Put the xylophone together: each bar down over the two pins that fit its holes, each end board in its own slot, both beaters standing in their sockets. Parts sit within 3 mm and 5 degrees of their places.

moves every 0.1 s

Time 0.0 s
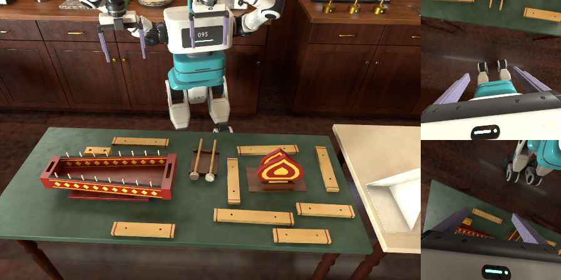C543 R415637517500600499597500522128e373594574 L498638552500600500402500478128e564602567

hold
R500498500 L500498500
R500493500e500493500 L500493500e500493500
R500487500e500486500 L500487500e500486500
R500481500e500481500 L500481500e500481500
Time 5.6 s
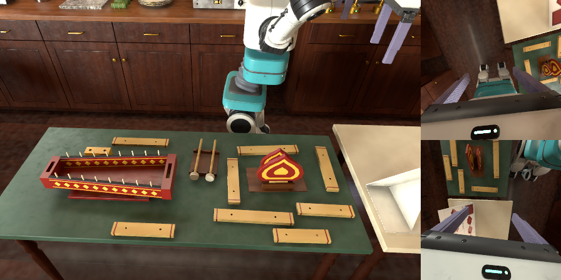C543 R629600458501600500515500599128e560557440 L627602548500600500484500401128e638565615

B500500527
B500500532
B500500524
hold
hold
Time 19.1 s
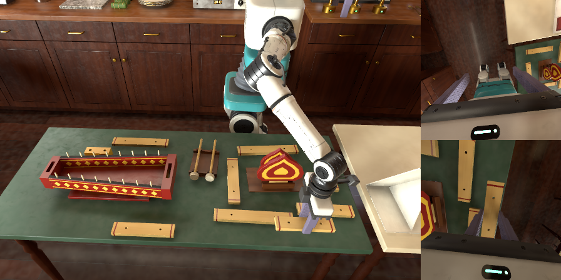C543 R573700371498600500496500400041e535600426 L628602553500600500492500400128e634565621

R501464502
R499461501
R500462499
R500471499
R500482499
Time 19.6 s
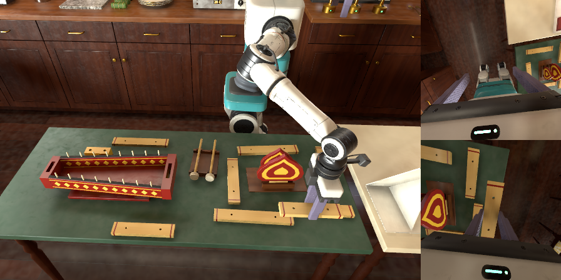C543 R573682371498600500496500400041e530595429 L628602553500600500492500400128e634565621

R500492500
hold
hold
B499500499
B494500494
B485500483
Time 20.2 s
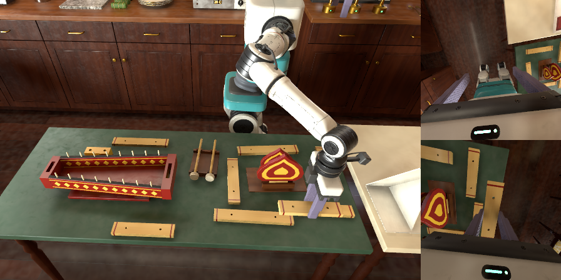C543 R571680371498600501496501400041e528594429 L627602553500600500491500400128e633565621

R499499500500500499500 B474501470
R497499500 B463501458
R497499500 B454502448
R497500500 L498499499 B447503439
B441504432
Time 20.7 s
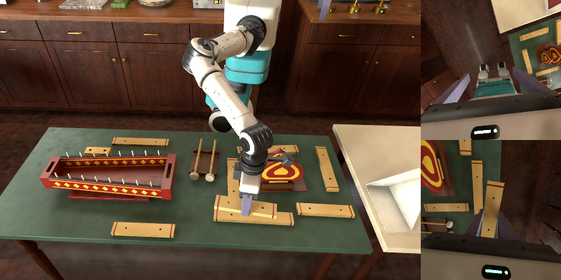C543 R518680373498600501479501402041e485594439 L604602543499600500475500403128e621565609

R499499500500501500500 B437504428
R499499500 L499500501 B435505425
B434505424
R500499501 B435504426
B439504430
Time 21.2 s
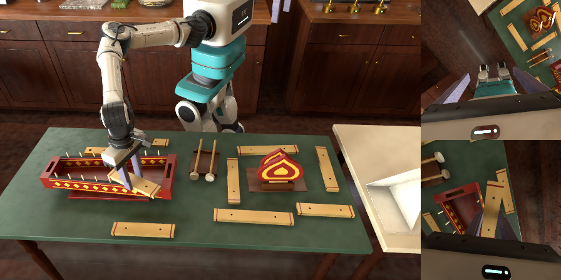C543 R432680398499600501451501413041e419594470 L562602537500600500448500414128e598565595

B444504435
B451503443
R502499500 B459502453
B468501463
R502500499 B478500474
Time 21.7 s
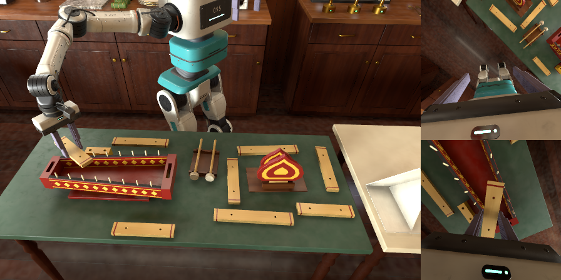C543 R380680429500600501436501423041e379594503 L534602540500600500433500426128e579565590

L502501500 B489500487
R503500498500499501500 L503501500
hold
hold
hold
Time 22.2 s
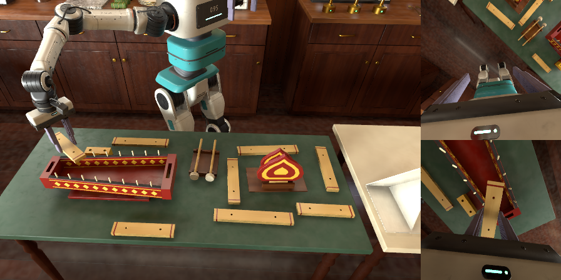C543 R372680434499600501434500425041e375594507 L530602541500600500431500428128e577565590

hold
hold
hold
hold
R499500499500505500500
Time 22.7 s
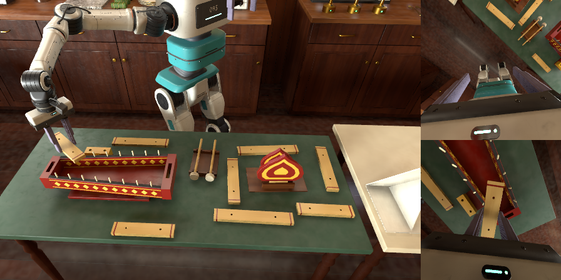C543 R372680434499600501433500426041e375594507 L530602541500600500431500428128e577565590

R498501496500510500500
R496502493500516500500
R494503492500521500500
R494503491499524500500
R495503491499525501500
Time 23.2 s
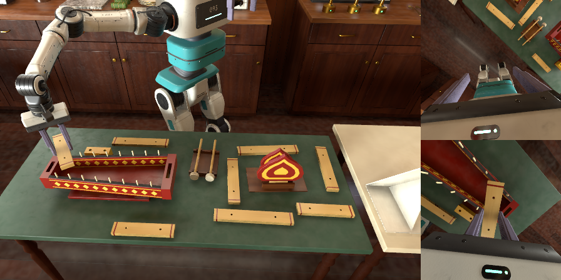C543 R369682430500600501411500455041e377595503 L529602541500600500431500428128e577565590

R495503490500525501500
R495503489500525500500
R495503490499523500500
R495503492499521500500
R495502495500517500500
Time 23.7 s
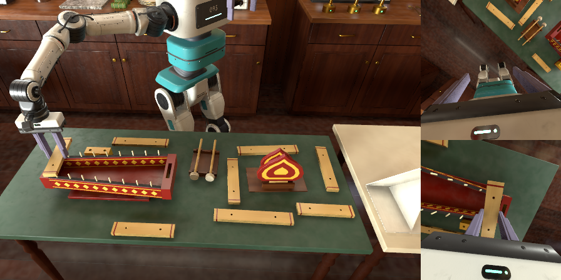C543 R366683425500600501400500497041e380598498 L530602541500600500431500428128e577565590

R497502496500511500500
R498501498500505501500
hold
R500499500
hold
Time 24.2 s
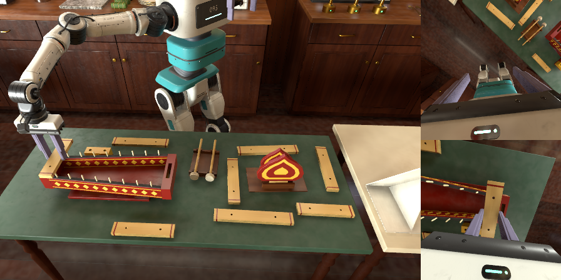C543 R365684425499600501400499504041e381598496 L530602541500600500431500428128e577565590

R501501500
R503507500500500499500
R504513501
R503515501
R502513500
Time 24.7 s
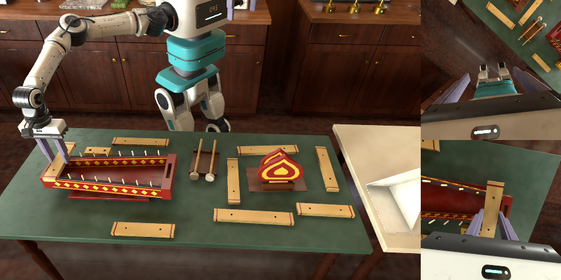C543 R367688425500600501400500504041e381599496 L530602541500600500431500428128e577565590

R501507500
R500503500
hold
hold
R501506501
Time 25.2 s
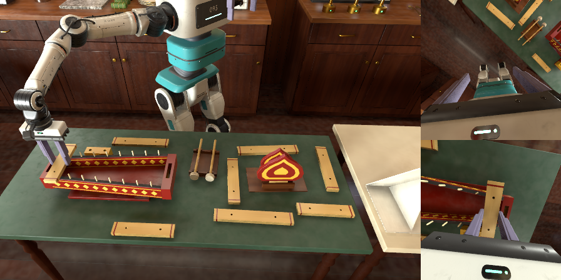C543 R367691425500600501400500504041e381600495 L530602541500600500431500428128e577565590

R501513501500500500514
R500510501500500500510
hold
R500500501
hold
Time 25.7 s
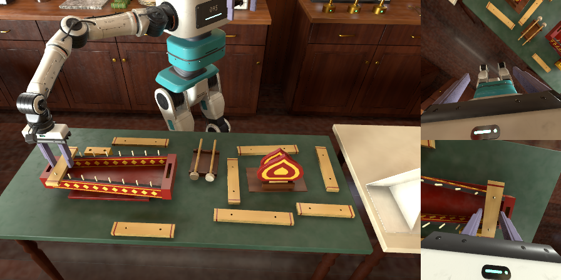C543 R367694425500600501400500504051e382601494 L530602541500600500431500428128e577565590

hold
R500498500
R500488500e496501505
R501478500e495497507
R501472501
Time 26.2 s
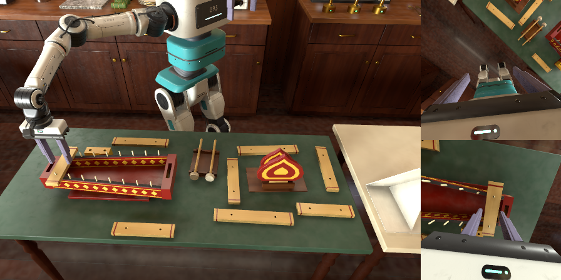C543 R367688425500600501400500504051e380600496 L530602541500600500431500428128e577565590

R501473503500498500500
R508481509500492500500
R516491515500486500505
R523498521500481500500
R527502526500478499504
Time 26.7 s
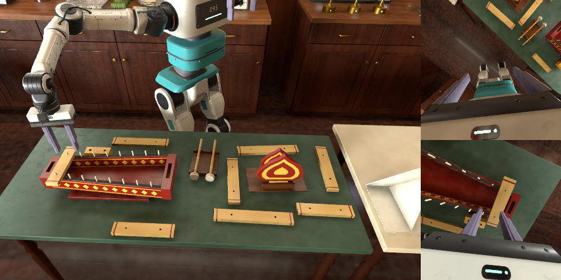C543 R375681433499600501402499481051e376593505 L530602541500600500431500428128e577565590

R529504529501476499500e491491523
R530505529501476499505e492494521
R531505529501476500500e494493519
R532504530501476500507
R531504530501475499500
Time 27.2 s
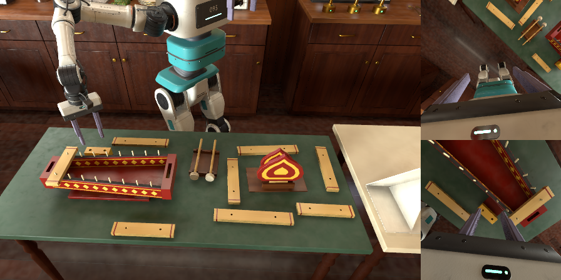C543 R392683449499600501421499439058e373588516 L530602541500600500431500428128e577565590

R529504530501475499500
R529505531500476499500
R531506532500476499500e497497514
R532505532501476500500e498499509
R532504530501476500504e499498506
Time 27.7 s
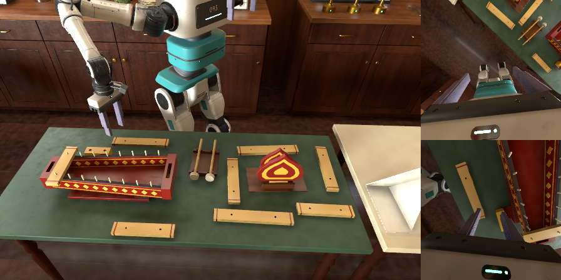C543 R408686467498600500457499410058e371585523 L530602541500600500431500428128e577565590

R531507530501476499500e500498502
R529513529501477499505e501501496
R526524524500480500500
R521532519500484500500
R512531511501490499500
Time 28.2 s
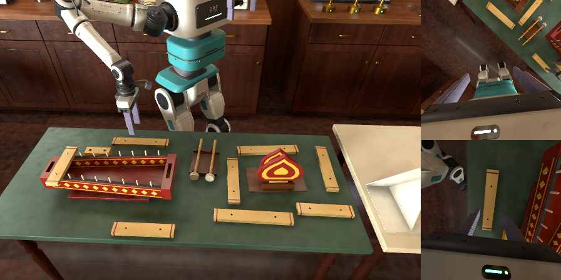C543 R422698480498600500493500400063e372586518 L530602541500600500431500428128e577565590

R505525504501496499500
R501514501500499500500
hold
hold
hold
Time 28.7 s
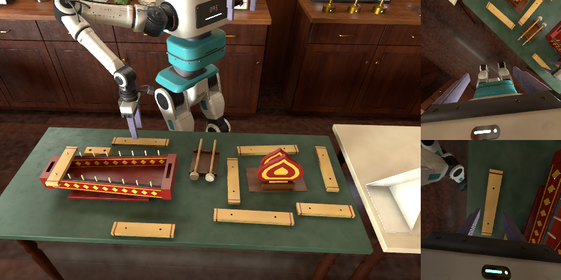C543 R422703481499600500495500400063e373588513 L530602541500600500431500428128e577565590

R500509500
R501519501
R502525500
R503527499e505515482
R502523500e504514486
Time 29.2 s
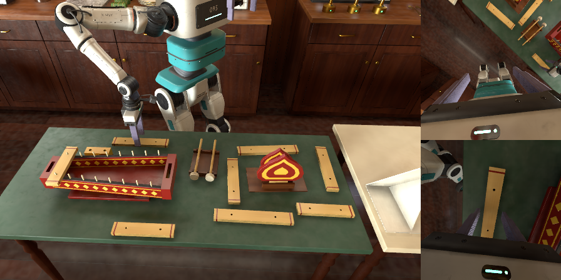C543 R423714481498600500495500400063e376593506 L530602541500600500431500428128e577565590

R501516501
R499508501
hold
hold
R501500500500500500460
R501500500500500500460
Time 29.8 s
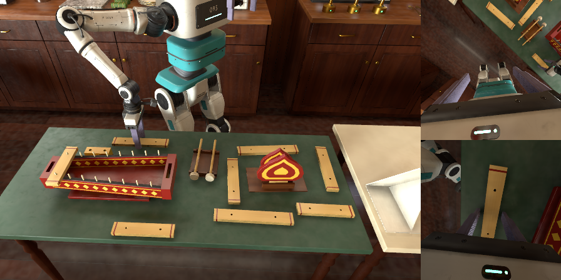C543 R423717481499600500495500400063e376595504 L530602541500600500431500428128e577565590

R500500499500500500460
hold
R500500500500500500460
R500500500500500500490
R500499500500500500490
R500493500500500500490
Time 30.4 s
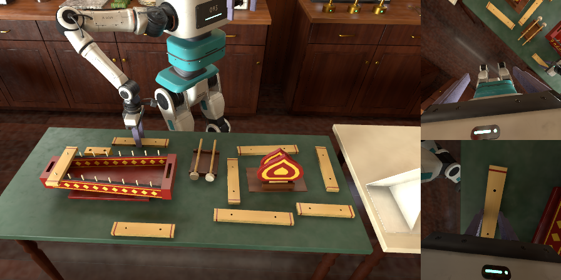C543 R423717481498600500495500400041e377595504 L530602541500600500431500428128e577565590

R501486500
R501479500
R500475499
R500478500
R500485501
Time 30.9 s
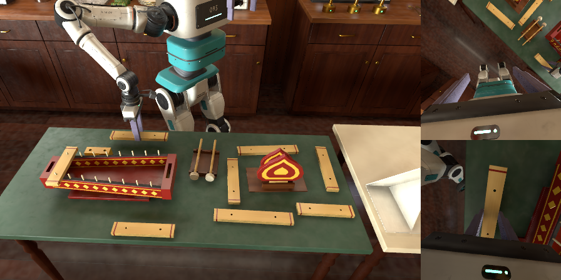C543 R423707481498600500495500400041e374590510 L530602541500600500431500428128e577565590

R500493501
R500498500
hold
hold
R501488500
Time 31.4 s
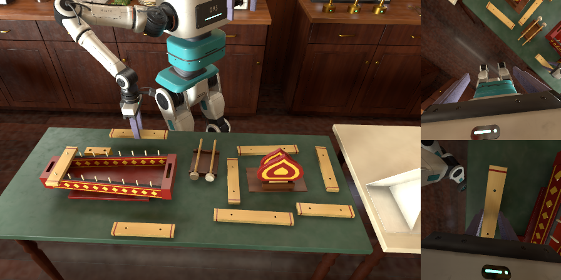C543 R424704481498600500495500400041e374590511 L530602541500600500431500428128e577565590

R501475499500502500500e495494516
R502462495500506500500e494493521
R502455489500510500500e495494519
R502460481501516500500
R503471474501521500500
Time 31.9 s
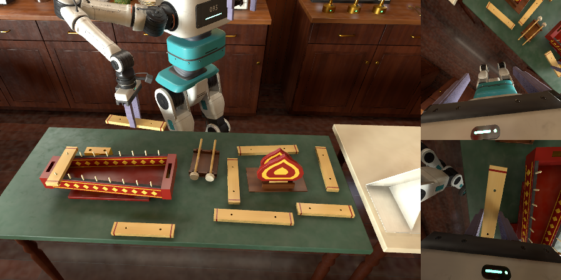C543 R424685476499600500480500402041e372587519 L530602541500600500431500428128e577565590

R503483470500523500500
R502491469499524500500
R501494468499525500500
R501494466500525500500
R502495466500524500500
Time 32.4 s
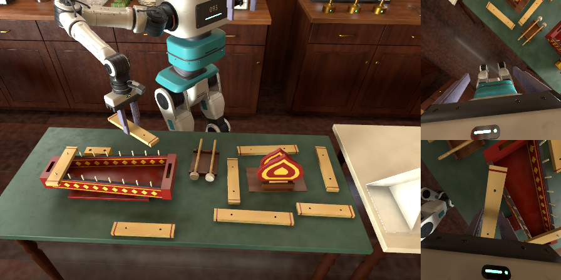C543 R426679457499600502434501424041e375590509 L530602541500600500431500428128e577565590

R502496467499524500500
R501496468499524501500e507511482
R500496468499524501500e508514481
R501497468499524500500
R500497468499524500500
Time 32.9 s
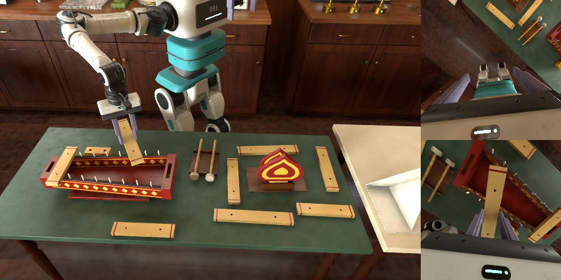C543 R426677439500600502408501462041e380596498 L529602541500600500430500428128e577565590

R500496468500524500500
R501496469500524500500
R501502472499521501500
R501508476499518501500
R501513484499512500500
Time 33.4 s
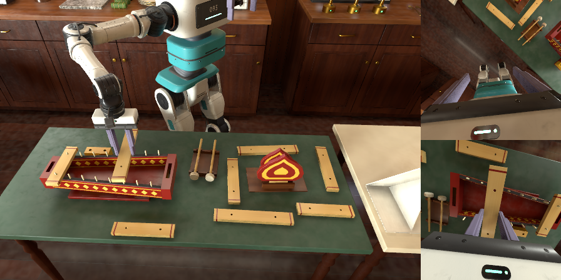C543 R427679424500600502400500501041e387603488 L530602541500600500431500428128e577565590

R500516491499506500500
R499511497
hold
hold
hold
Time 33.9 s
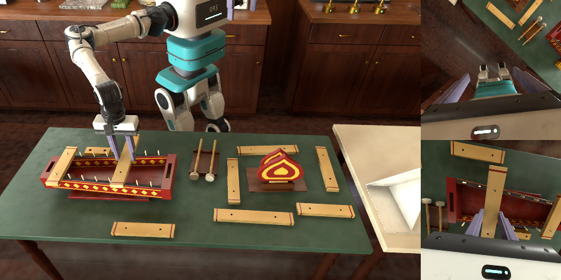C543 R427683423500600501400500504041e388605487 L530602541500600500431500428128e577565590

R500506499
R500512499500501500500
R501514500
R501512501
R500511501
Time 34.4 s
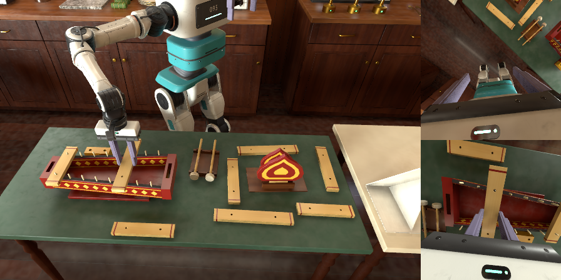C543 R427689423500600502400500505041e389606486 L530602541500600500431500428128e577565590

R499509500
R500505500
R500501500499500500500
hold
hold
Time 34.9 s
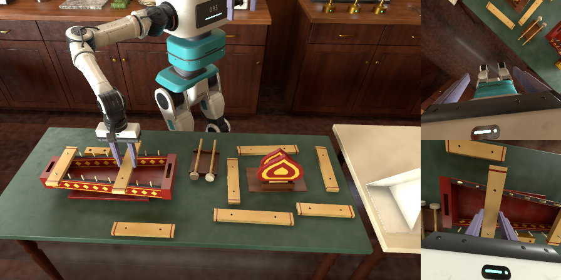C543 R427691423500600501400500505041e389605486 L530602541500600500431500428128e577565590

R501507500
R501513500500500500514
R502510500500500500510
R501503500
hold
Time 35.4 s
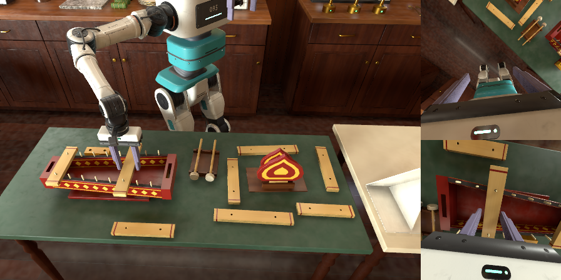C543 R427694423500600501400500504055e390606485 L530602541500600500431500428128e577565590

hold
hold
R500497500
R500487500
R500476501
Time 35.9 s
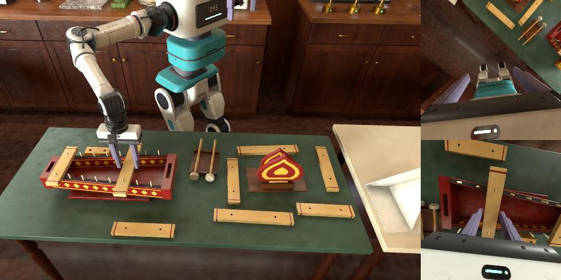C543 R427692423500600501400500505051e389606486 L530602541500600500431500428128e577565590

R500472501
R504474501500500500504
R519484501
R536495502501500500503
R551504503
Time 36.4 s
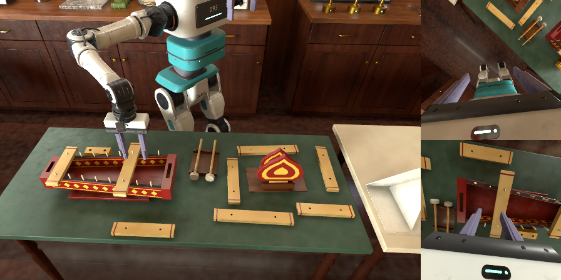C543 R435682424500600501400500505055e391607484 L529602541500600500431500428128e577565590

R560508503500499500500
R564511503
R566512502500500500503
R565512501500500500500e544520478
R564510501500499500505e547517481
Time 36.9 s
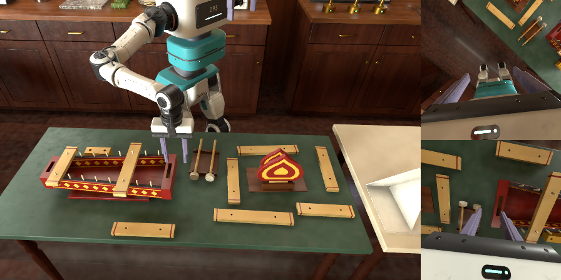C543 R469687425500600502400500504054e411620472 L530602541500600500431500428128e577565590

R564511502
R565514505500500499506
R566512504
R564509503499499500500
R558513502499499500500
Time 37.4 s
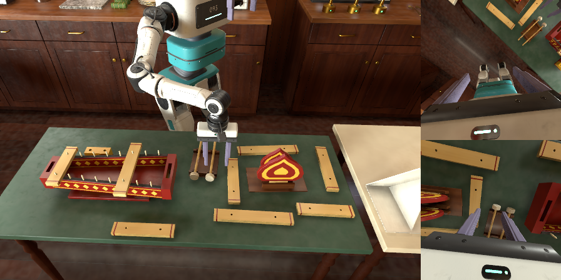C543 R505693427500600502400500503061e441627466 L530602541500600500431500428128e577565590

R549519501
R532522500
R516520500499500499504
R505512499
hold
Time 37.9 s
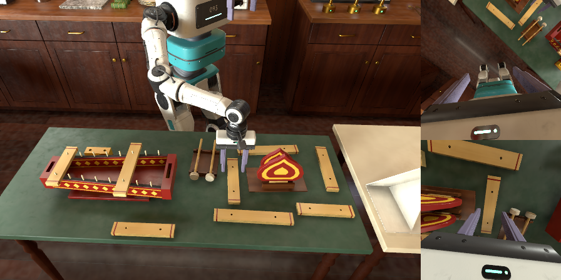C543 R521702428500600502400500503061e457631469 L530602541500600500431500428128e577565590

hold
R500500500500500500497
hold
hold
hold
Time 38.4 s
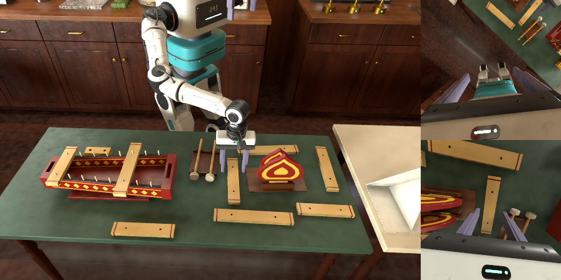C543 R521703428500600501400500503063e457631469 L530602541500600500431500428128e577565590

R502509500
R504519501
R504528502
R503530501
R501525500
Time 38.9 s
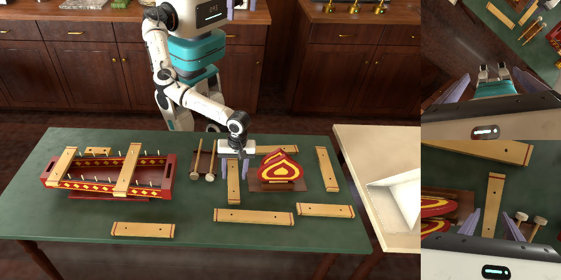C543 R522715428500600502400500503062e461635471 L530602541500600500431500428128e577565590

R501516500
R500508500
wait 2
R500500500500500500460
R499500500500500500460
R500500500500500500460
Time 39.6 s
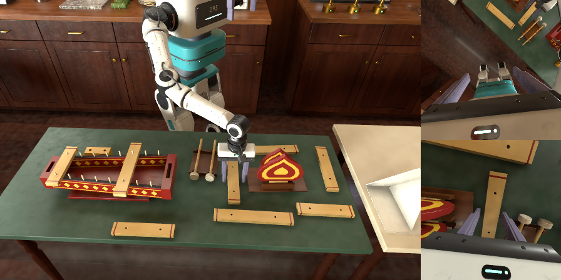C543 R522718428500600501400500503062e462637472 L530602541500600500431500428128e577565590

hold
hold
R500499500500500500460
R500499500500500500490
R500499500500500500490
R500498500500500500490
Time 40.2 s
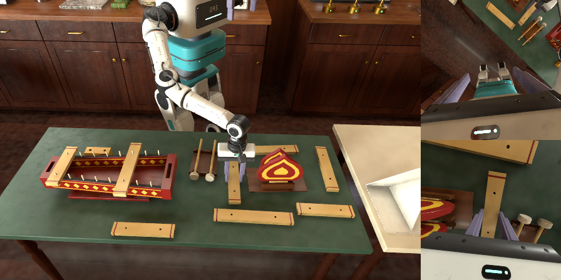C543 R522718428500600501400500503041e462636472 L530602541500600500431500428128e577565590

R500493500
R499486499
R499478500
R499475501
R500479501
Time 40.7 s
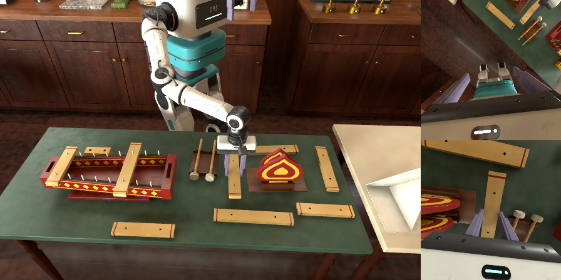C543 R522708428500600501400500503041e459633470 L530602541500600500431500428128e577565590

R499485500
R499492500
hold
hold
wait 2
R500487500
